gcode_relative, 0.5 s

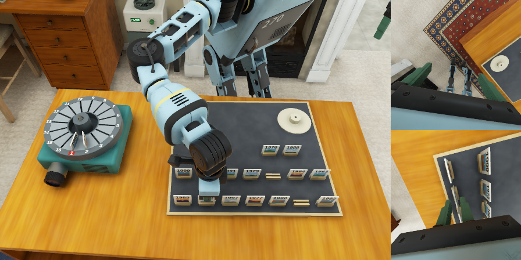R 465 -584 83, 0 0 -100, -83 55 0, 21. L 407 145 284, 0 0 -100, 0 -100 0, 110. Base. Camera 736 -804 818, -50 34 -80, 56 83 0

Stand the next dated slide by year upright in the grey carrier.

T1 G91 G1 X1.2 Y-0.1 Z-19.6 A-0.1 B-0.5 C0.0 S12.9
